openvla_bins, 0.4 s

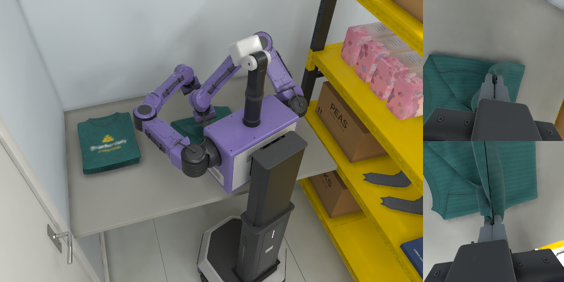R -15 -70 1727, 16 52 84, 94 -35 3, 5. L -83 -235 1872, 21 37 91, 91 -41 -4, 7. Base. Camera 1423, 0 -67 -75

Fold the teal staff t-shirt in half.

96 159 147 130 131 124 18 95 159 148 133 140 117 16 128 128 128
